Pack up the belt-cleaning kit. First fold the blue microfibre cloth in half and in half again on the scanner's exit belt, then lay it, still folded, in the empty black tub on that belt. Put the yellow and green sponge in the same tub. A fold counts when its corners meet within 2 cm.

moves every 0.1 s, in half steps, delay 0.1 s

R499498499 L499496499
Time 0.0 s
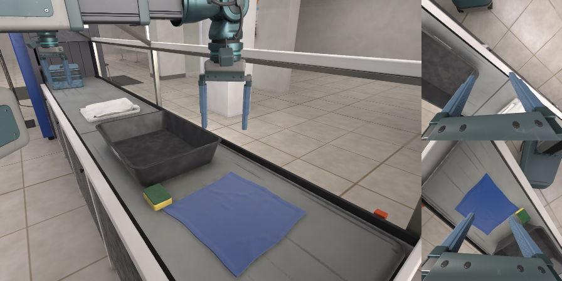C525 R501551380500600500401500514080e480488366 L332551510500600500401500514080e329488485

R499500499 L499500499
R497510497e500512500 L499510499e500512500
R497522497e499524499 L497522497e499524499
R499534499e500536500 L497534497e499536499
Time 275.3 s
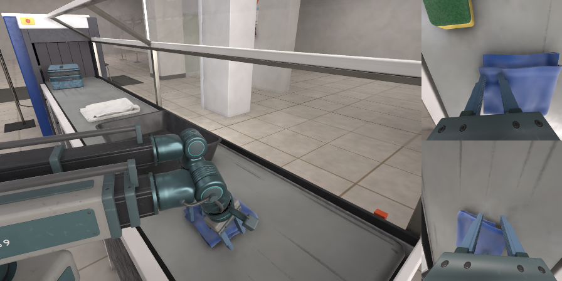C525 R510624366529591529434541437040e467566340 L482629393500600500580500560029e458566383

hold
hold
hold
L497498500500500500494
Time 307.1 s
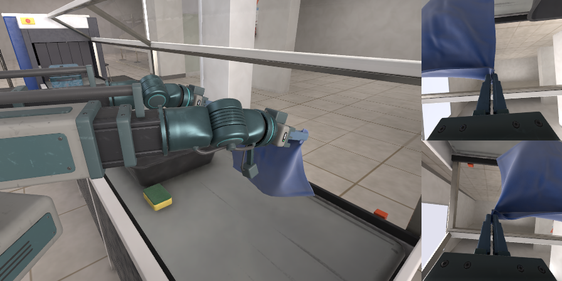C525 R547554378575534557440500580004e475532336 L505554433575534556440500580004e436532386

R497476500e501474501 L497476500e504474502
hold
hold
hold
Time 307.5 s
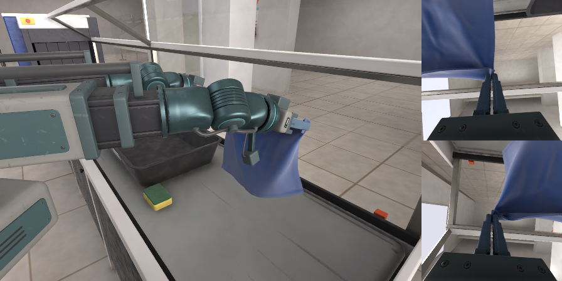C525 R547549378574536556440500580004e475526336 L505549433575536556440500580004e436526387

hold
hold
R500494500 L501496501
R518494514 L518496514
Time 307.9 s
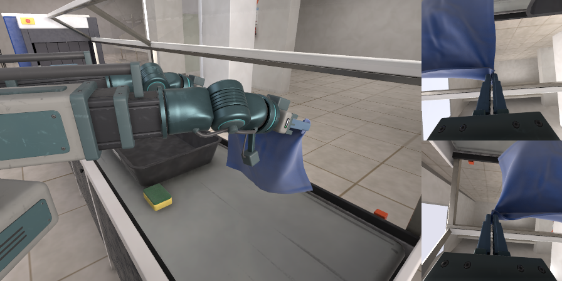C525 R547549378575536556440500580004e475527336 L505549433575536556440500580004e436527387

R536496529 L536496529
R547498536 L546496537
R547496536 L546496537
R543494534 L545494535
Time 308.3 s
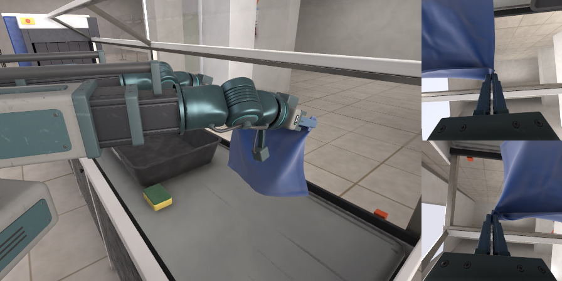C525 R555550384574536556440500580004e485527342 L514549439575536556440500580004e445527393

R543494534 L545494535
R545494535 L543494534
R543494534 L542496532
R534494526 L535496525
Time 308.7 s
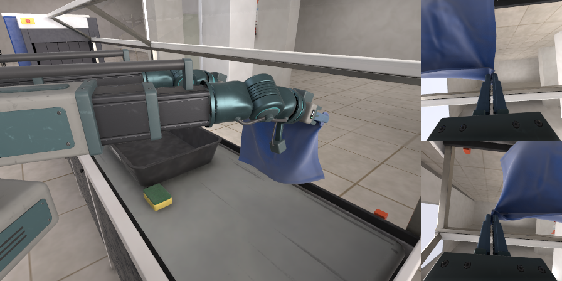C525 R564549391575536556440500580004e493527347 L523549446575536556440500580004e453527399

R523494517 L523494517
R509494508 L509494508
hold
hold
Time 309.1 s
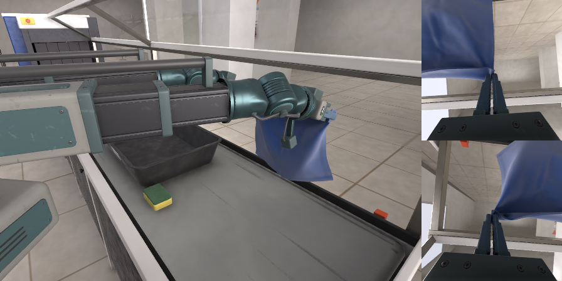C525 R570549395575536556440500580004e499527351 L529549450575536556440500580004e459527403

hold
hold
hold
L497494497
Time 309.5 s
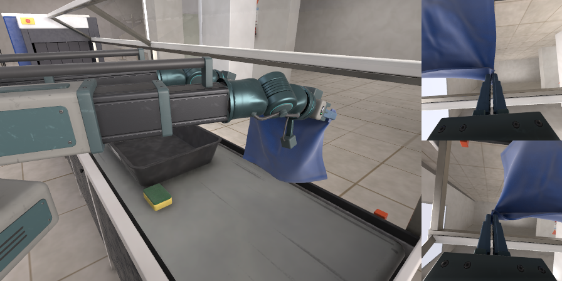C525 R570549395575536556440500580004e499527351 L528549450575536556440500580004e459527403

R497494497
hold
hold
R499494499
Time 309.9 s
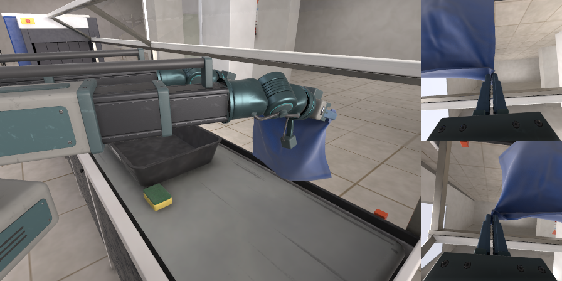C525 R570549395575535556440500580004e499527351 L528549450575536556440500580004e459527403

hold
hold
hold
hold
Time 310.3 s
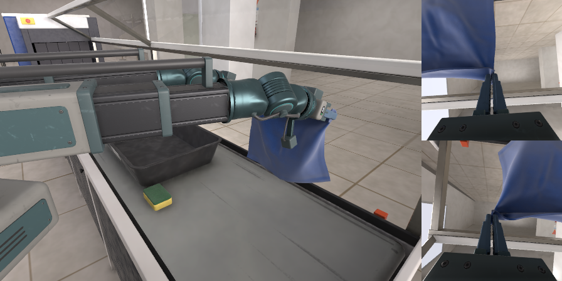C525 R570549395575535556440500580004e499527351 L528549450575536556440500580004e459527403

hold
hold
hold
hold
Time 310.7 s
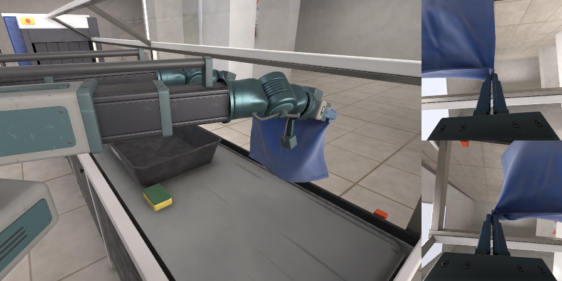C525 R570549395575535556440500580004e499527351 L528549450575536556440500580004e459527403

hold
hold
hold
hold
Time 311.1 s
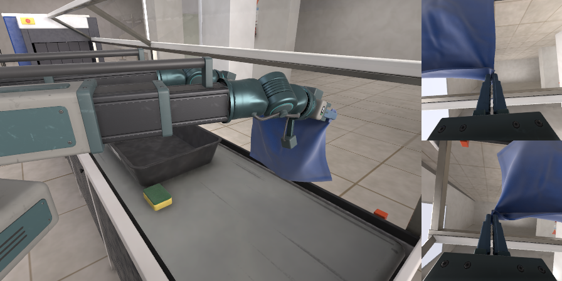C525 R570549395575535556440500580004e499527351 L528549450575536556440500580004e459527403

hold
hold
hold
hold
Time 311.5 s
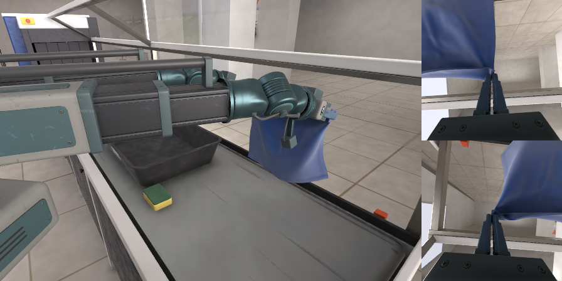C525 R570549395575535556440500580004e499527351 L528549450575536556440500580004e459527403

hold
hold
hold
hold
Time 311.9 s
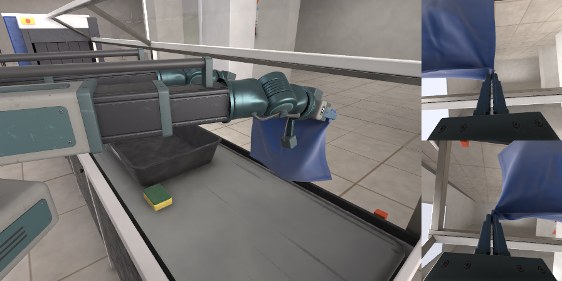C525 R570549395575535556440500580004e499527351 L528549450575536556440500580004e459527403

hold
hold
hold
hold
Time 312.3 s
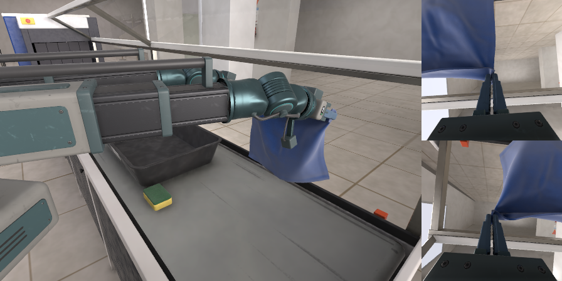C525 R570549395575535556440500580004e499527351 L528549450575536556440500580004e459527403

R482494486 L481494487
R468494475 L468494475
R465494475 L466494474
R477494483 L477494483
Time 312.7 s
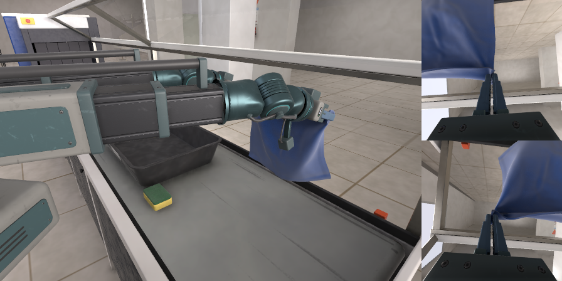C525 R567549393575535556440500580004e496527349 L525549448575535556440500580004e456527401

R489496491 L488496492
hold
hold
hold
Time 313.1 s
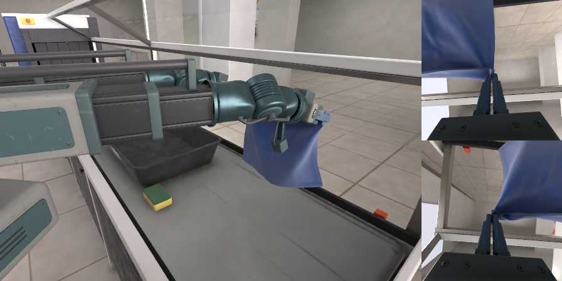C525 R564549391575535556440500580004e493527347 L522549445575535556440500580004e453527399

hold
R499502499e501508499 L499502499e501508499
R499518499e501524499 L499518499e501524499
R499534499e501536501 L497534500e503536500
